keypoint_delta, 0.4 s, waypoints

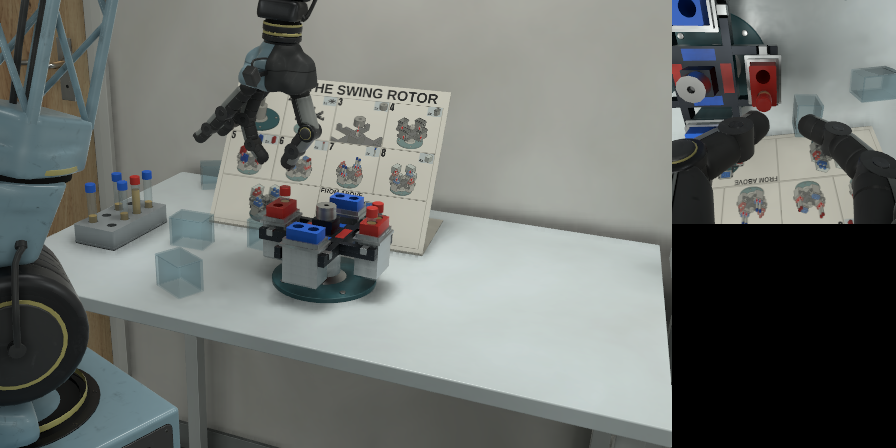R -87 319 1145, -6 100 3, -90 -6 44, 25, tips 0 -25 176, 30 122 159, 0 23 178, -30 121 160. Base. Camera 514, 1 36 93, 100 -3 0

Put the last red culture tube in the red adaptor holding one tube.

R363508565500500487511500518t500499500i500503497m500499500r500505496 B500500500
